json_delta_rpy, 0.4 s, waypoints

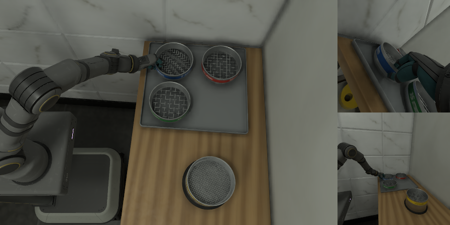R 478 380 33, 31 12 -94, 89 32 33, 0, tips 13 34 104, 17 44 104, 4 45 105. Camera 531 -152 943, 0 35 -94, 100 0 0

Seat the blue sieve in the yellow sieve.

{"arm": {"position": {"x": 0.2, "y": 0.0, "z": 23.3}, "rotation": {"roll": 0.1, "pitch": -0.3, "yaw": -0.1}, "thumb": {"thumb_x": 2.0, "thumb_y": 15.2, "thumb_z": -6.3}, "index": {"index_x": -0.5, "index_y": -8.8, "index_z": -4.0}, "middle": {"middle_x": 0.0, "middle_y": -6.1, "middle_z": -3.0}}}
